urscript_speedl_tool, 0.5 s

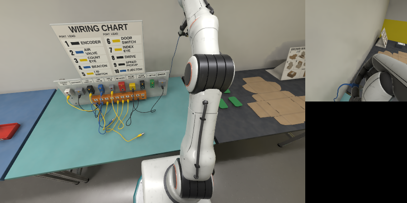R 214 271 820, -23 86 45, 94 7 34, 0, tips 25 51 154, 26 81 157, 10 64 88, -14 61 79, -31 59 72. Base. Head -8 49. Camera 1561, 0 75 66, 100 0 0

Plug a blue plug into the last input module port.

speedl(in_tool([0.012, -0.002, -0.021, 0.00, 0.00, 0.00]), a=5)
rq_move(255)
set_thumb([0.000, 0.000, 0.000])
set_index([0.000, 0.000, 0.000])
set_middle([0.000, 0.000, 0.000])
set_ring([0.000, 0.000, 0.000])
set_little([0.000, 0.000, 0.000])
set_base([0.000, 0.000, 0.000])
set_head([0.00, 0.00])
